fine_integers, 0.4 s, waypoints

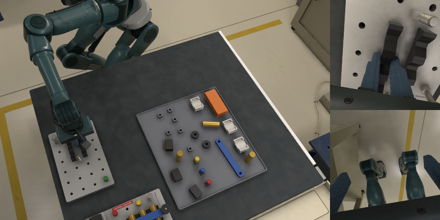R 416 -29 228, 0 0 -100, 0 -100 0, 110. L 429 529 30, 0 0 -100, 96 -27 0, 15. Base. Camera 516 1039 1034, -35 -37 -86, -77 63 4
41567,-2883,22843,-31415,3,-1,11000,42930,52926,2957,-25004,-18976,4,1520,0,0,0

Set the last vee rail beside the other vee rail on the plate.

41526,-2870,22878,-31418,3,-3,11000,42927,52910,2937,-25013,-18943,-60,2920,2,-2,-4
